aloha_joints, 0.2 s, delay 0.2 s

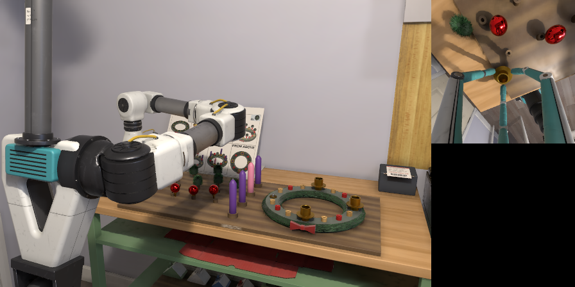R joints 105 15 -87 93 -84 94 45, 485 80 893, 0 0 -100, -83 -56 0, 43, tips 0 -28 200, 24 14 200, -24 14 199. Torso joints 231. Base. Camera -540 -656 1371, 89 38 -25, 39 -92 -1
[1.831, 0.263, -1.527, 1.626, -1.468, 1.642, 0.780, 0.25, 0.000, -0.028, 0.200, 0.024, 0.014, 0.200, -0.024, 0.014, 0.199, 0.231, 0.000, 0.000, 0.000]

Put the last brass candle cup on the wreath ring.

[1.831, 0.263, -1.527, 1.626, -1.468, 1.641, 0.780, 0.15, 0.000, -0.021, 0.200, 0.018, 0.011, 0.200, -0.014, 0.008, 0.199, 0.231, 0.000, 0.000, 0.000]
